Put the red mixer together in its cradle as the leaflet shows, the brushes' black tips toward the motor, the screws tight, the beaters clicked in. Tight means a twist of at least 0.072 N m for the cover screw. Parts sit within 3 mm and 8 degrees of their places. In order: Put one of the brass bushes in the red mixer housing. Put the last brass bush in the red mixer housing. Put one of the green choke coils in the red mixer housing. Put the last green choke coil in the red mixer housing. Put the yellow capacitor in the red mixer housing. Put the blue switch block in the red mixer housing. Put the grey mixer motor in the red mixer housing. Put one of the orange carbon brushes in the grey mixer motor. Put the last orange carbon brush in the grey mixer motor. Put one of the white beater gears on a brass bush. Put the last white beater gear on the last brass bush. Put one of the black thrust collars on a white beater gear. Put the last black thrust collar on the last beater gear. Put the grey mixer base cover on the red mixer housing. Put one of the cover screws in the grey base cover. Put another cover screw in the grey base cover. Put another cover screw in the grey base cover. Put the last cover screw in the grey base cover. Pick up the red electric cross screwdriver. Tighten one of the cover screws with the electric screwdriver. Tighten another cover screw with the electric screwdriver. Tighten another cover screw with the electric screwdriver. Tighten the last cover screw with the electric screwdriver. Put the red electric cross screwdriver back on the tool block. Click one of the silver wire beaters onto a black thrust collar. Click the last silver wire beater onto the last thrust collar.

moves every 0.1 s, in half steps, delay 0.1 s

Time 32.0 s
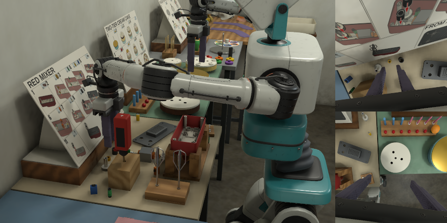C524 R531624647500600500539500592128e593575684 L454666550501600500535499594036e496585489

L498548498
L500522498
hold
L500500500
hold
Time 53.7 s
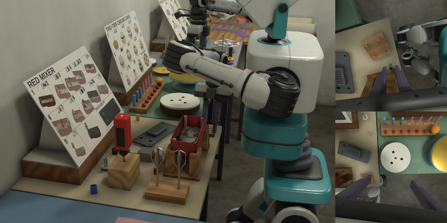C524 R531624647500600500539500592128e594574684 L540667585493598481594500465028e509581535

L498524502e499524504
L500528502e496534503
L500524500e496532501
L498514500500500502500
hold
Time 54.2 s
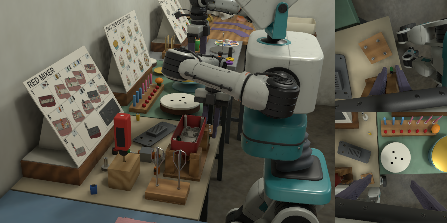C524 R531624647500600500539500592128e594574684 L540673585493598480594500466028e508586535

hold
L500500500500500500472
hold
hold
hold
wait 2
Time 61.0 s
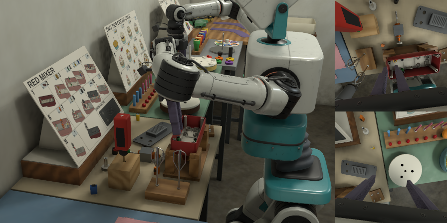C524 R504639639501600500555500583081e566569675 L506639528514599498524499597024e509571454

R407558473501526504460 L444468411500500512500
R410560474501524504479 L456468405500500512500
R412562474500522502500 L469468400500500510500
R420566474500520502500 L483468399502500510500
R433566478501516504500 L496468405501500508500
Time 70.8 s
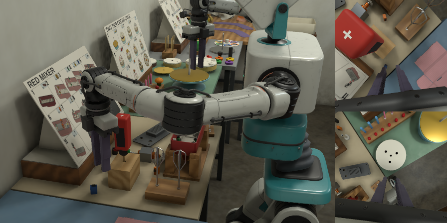C524 R531624646499600499580501560029e594575685 L452656500501600500551500414032e507587451

L465556511500556502500
R500500500502500500497 L481550506500534502500
L492536501500516502500
R500500500 L496516501500506502500
hold
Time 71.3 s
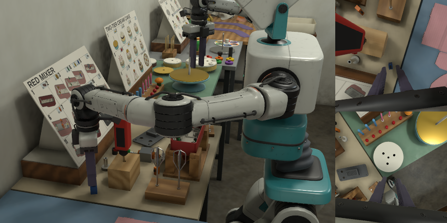C524 R531624648500600500580500560033e594575685 L446668502501600500517500401032e504591455

hold
hold
hold
hold
L502508502
L502518502500502500500
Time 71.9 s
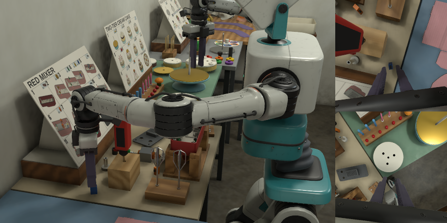C524 R531624648500600500580500560030e594575685 L446669502500600500517500401032e504592455

L502526502
L500528500
L500524500
L500516500
hold
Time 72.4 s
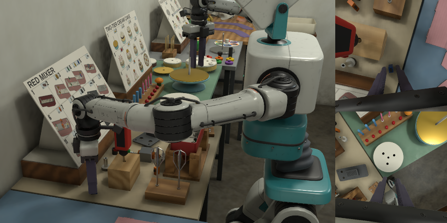C524 R531624648500600500580500560030e594575685 L446675502500600500516500401032e504595456

hold
L500500500500500500468
hold
hold
hold
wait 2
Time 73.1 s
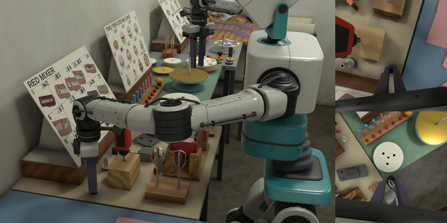C524 R531624648500600500580500560030e594575685 L446675502500600500516500401013e504595456

hold
hold
L500478500
L500454500
L501426504500502500500e504462497
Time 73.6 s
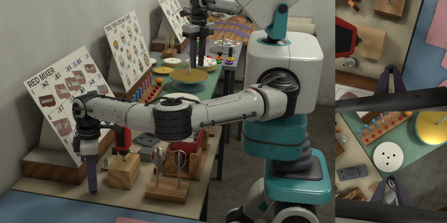C524 R531624648500600500580500560030e594575685 L446672502500600500516500401013e504594456

L502408512500504500500
L506406529500506500500
L511418549500508498500
L515430570500508498500
L521436590500508498500
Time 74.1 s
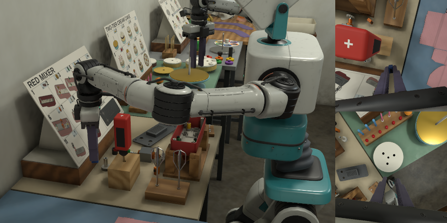C524 R531624648500600500580500560030e594575684 L448649510500600500511500401013e504585458

L529444598500508500500e483468558
L533452600500510500500e487468559
L541462600500512500500e489474559
L551468598500512500500e491480559
L563474594502510500500e494482552
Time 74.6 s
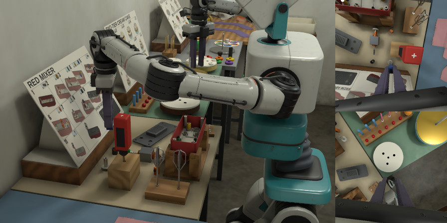C524 R531624648500600500580500560030e594575685 L459635540500600499500499400013e499576477

L572482590502510500500e495486550
L583488582502512500500e498486541
L591494572500512500500e500488535
L597496561502512498500e502488530
L603498552502512498500
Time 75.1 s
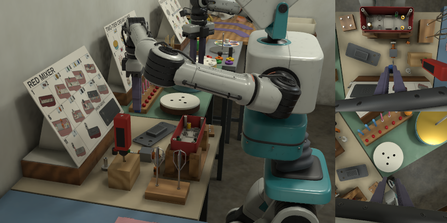C524 R531624648500600500580500560030e594575685 L479632559499600500491500400013e498572486

L607500541500510498500
L611500530500510498500
L614502519500510498500e506484519
L614506511500508498500e506482521
L603512507500506498500e504490522
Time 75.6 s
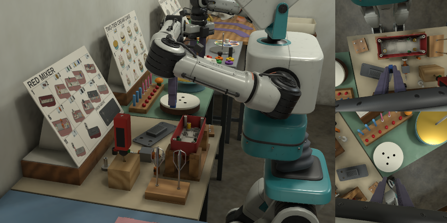C524 R531624648500600500580500560030e594575685 L512632568499600500481500402013e500568494

L588520504500506498500e502498522
L559536501e499506518
L535548500500502498500
L514552499502502498500
L504544501
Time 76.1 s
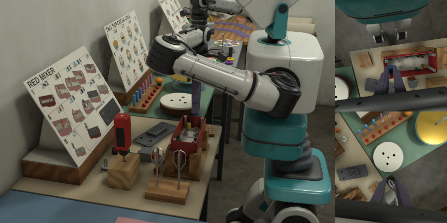C524 R531624648500600500580500560030e594575685 L526642569500600500477500403013e499570499

L500526500
hold
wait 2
L500500500
L500504500
L500512500
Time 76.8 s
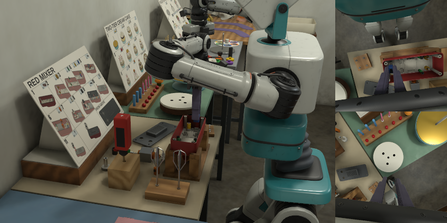C524 R531624648500600500580500560030e594575685 L526646569501600500477501403013e498572499

L502522500500502500500
L502528500
L500526500
L500516500
hold
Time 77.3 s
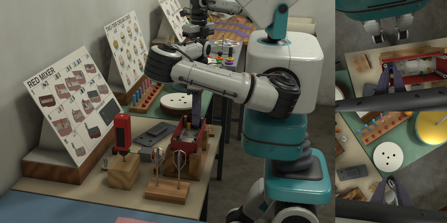C524 R531624648500600500580500560030e594575685 L526651569500600500476500403013e498575500

hold
hold
L498502500
L498506500
L500510500
L500512500
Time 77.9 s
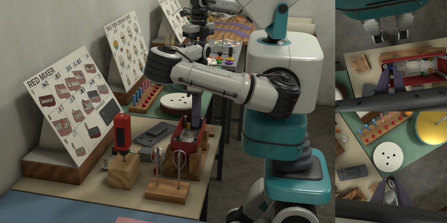C524 R531624648500600500580500560030e594575685 L526653569500600500476501403013e497576500

L500512500
L500512500
L502508500
hold
L500504500
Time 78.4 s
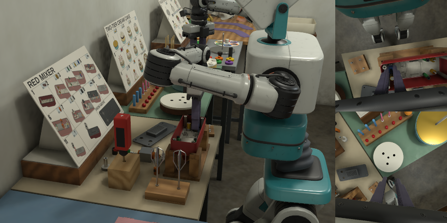C524 R531624648500600500580500560030e594575685 L526655569500600500476500403013e497577500

hold
hold
L500500500
hold
hold
hold
L500500500500500500514
L500500500500500500505
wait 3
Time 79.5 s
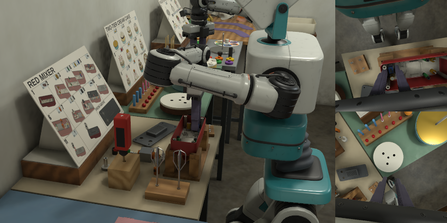C524 R531624648500600500580500560030e594575685 L526655569500600500476500403026e497577500

hold
L500494500
L500480500
L500464500
L500452500
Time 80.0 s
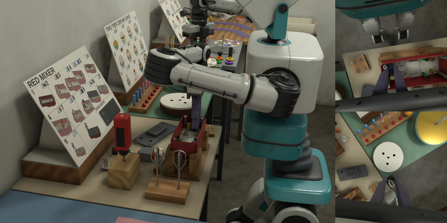C524 R531624648500600500580500560030e594575685 L526653569500600501476501403018e497577500

L496452499
L484464493
L465476486498500500506
L441488477
L421496470500498500525e497508450
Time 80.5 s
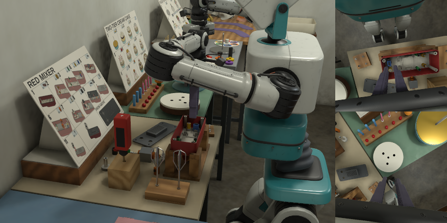C524 R531624648500600500580500560030e594575685 L522643567500600500476500403018e498573496

L405502463e498512445
L399508462500500500534e499516449
L399520462e500518455
L406534465
L421548470500498502500
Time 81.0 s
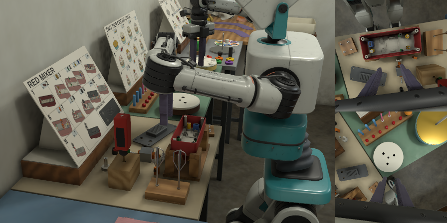C524 R531624648500600500580500560030e594575685 L498644558501600500477500403060e498576483

L441560477
L465570486
L482570493500500502505
L494556499
L498538500
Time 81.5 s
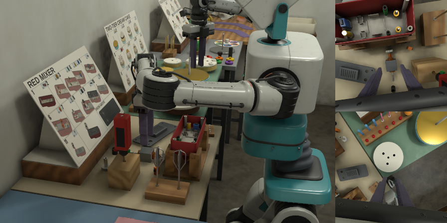C524 R531624648500600500580500560030e594575685 L484661552501600500477500403060e497586479

L500518500
L502504500500500500505
L502500500500500500497
hold
hold
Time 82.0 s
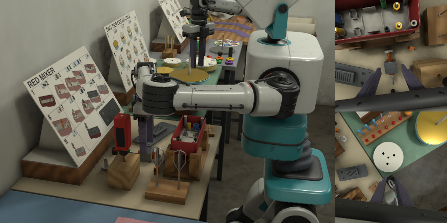C524 R531624648500600500580500560030e594575685 L484666552500600500477500403065e496589479

hold
hold
L500508502500502500500e499496506
L498520502
L498528502
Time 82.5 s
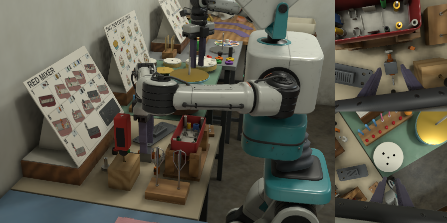C524 R531624648500600500580500560030e594575685 L484668553500600500477500403062e496589479

L500530500
L502526500
L500518500
L500508500
L500502500
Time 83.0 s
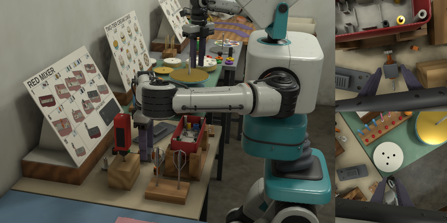C524 R531624648500600500580500560030e594575685 L484673553501600500477500403062e496592480

L500500500500500502460
L500500500500502500460
L500500500500500500460
L500500500500500500460
L500500500500500500490
